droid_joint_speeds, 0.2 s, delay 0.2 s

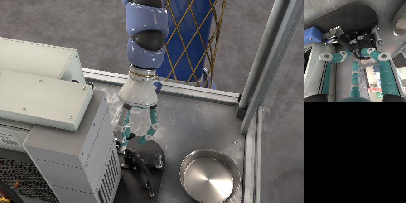R joints -42 7 19 22 13 -28 -3, 834 15 115, 57 -6 -82, 64 66 40, 32, tips 0 -20 144, 23 13 146, -23 13 146. Torso joints 815. Camera 1211 159 770, -60 -14 -79, -22 97 -1

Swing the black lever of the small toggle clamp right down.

[-0.10, -0.02, 0.04, -0.04, 0.18, 0.08, -0.58, 0.75, 0.000, -0.012, 0.006, 0.000, 0.000, 0.000, 0.000, 0.000, 0.000, 0.000]
